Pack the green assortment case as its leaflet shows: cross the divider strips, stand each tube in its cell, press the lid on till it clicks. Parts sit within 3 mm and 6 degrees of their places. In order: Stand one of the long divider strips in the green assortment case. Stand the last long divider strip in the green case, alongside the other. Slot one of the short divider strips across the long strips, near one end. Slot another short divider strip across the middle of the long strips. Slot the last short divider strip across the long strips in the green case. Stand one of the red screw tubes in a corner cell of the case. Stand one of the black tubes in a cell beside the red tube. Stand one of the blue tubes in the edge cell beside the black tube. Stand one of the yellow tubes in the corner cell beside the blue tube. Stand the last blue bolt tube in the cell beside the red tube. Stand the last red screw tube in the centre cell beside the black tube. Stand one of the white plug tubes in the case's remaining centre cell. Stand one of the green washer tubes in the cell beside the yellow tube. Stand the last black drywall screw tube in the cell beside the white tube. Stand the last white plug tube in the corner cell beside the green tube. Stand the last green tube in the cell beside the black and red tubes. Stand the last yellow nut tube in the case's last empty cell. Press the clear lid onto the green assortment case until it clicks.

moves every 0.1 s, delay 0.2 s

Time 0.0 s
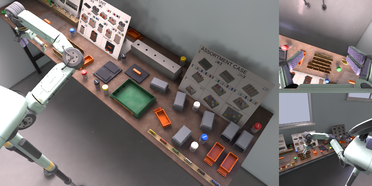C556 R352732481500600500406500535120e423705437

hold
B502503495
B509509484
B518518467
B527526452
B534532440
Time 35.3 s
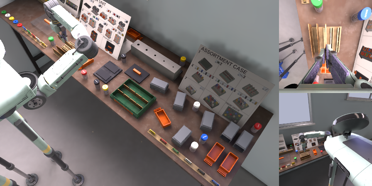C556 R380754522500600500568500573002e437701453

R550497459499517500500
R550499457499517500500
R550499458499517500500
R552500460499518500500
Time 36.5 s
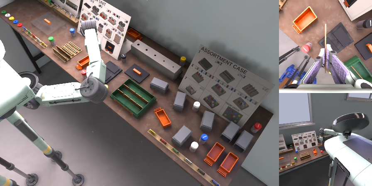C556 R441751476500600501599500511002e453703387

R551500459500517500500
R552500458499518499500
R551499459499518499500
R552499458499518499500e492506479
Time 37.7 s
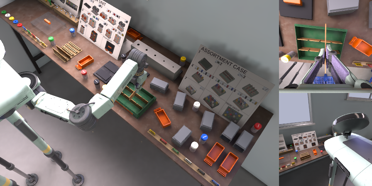C556 R502755428499600500580501441002e446710359

R501505500500501499500
hold
hold
R495501496
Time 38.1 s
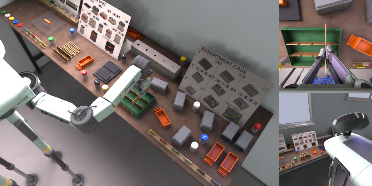C556 R506761425500600500576500436002e446713358

R491503491
R491507491
R495509495
R499512498500501501500
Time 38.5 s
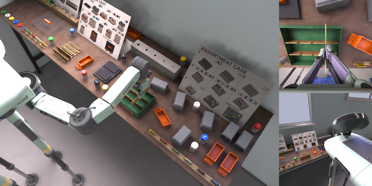C556 R504762423500600500576500436002e445713356

R501511499
R501510500500500500500
R500509500
R500507500
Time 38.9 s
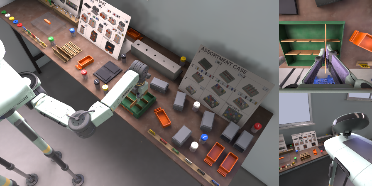C556 R503766422500600500576501435002e444715354

hold
hold
R500505500
R500510500
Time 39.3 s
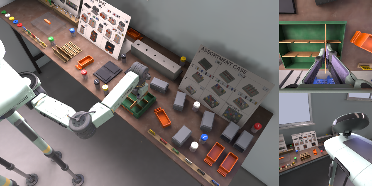C556 R503769422500600500576500435002e444716354

R500512500
R501511500
R501510500
R501508500
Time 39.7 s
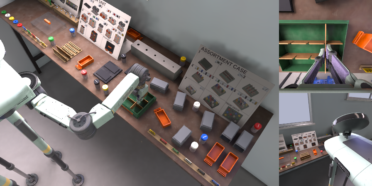C556 R503772422500600500576500435002e445718353

R500505500
hold
hold
R500502500500500500514
R500501500500500500507
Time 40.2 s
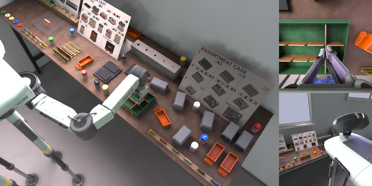C556 R503775422500600500576500435002e445719353

hold
hold
R500499500
R500497500
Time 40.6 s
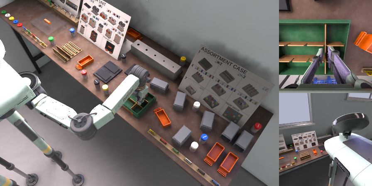C556 R503775422500600500576500435013e445719353

R500489501
R500478501500499500506
R500464501500496500500
R497455502500491500500
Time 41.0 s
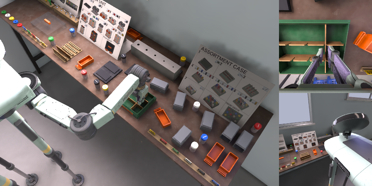C556 R503773422500600500576500435013e445719353

R483453513500485500500
R468457525500481500500
R454473536500481500500
R447491540500483501500
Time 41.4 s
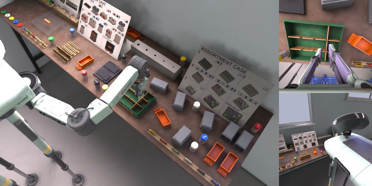C556 R501757424500600500583500445019e444711355

R444500542500483501500
R442501543500483501500
R445502541500484501500
R445502543500484501500
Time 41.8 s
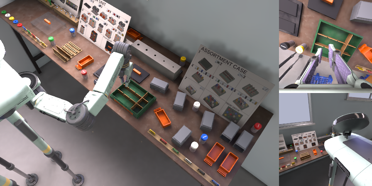C556 R480749439500600500595500468019e444706358

R445502542500484501500
R444501542500484501500
R443500544501483501500
R445500543501483501500
